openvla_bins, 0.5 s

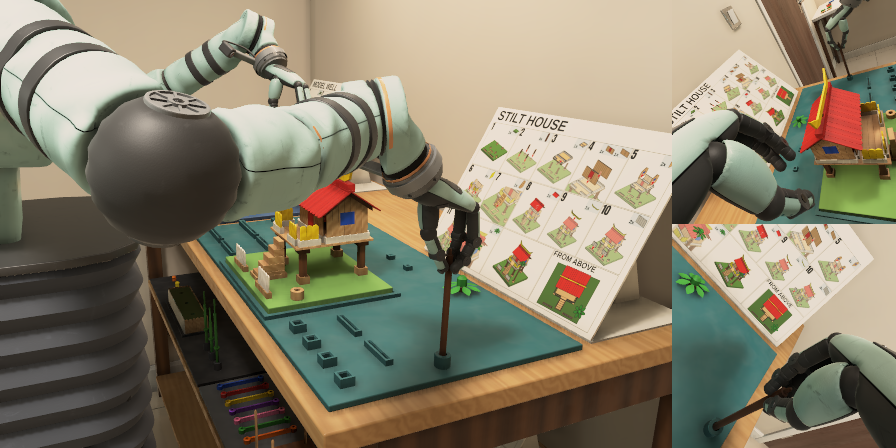R 128 45 728, 4 95 30, 91 -15 37, 0, tips 13 34 104, 21 46 105, 6 45 105. L -87 -181 1138, -6 100 -3, -88 -4 47, 30, tips 12 -18 105, 18 -61 105, 4 -60 106. Base. Camera 388, 0 -96 -28

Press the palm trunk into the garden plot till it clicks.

127 119 125 128 128 128 1 128 128 128 128 128 128 128 128 128 128 128 128 128 128 128 95 128 128 128 128 128 128 128 128 128 128 128 128
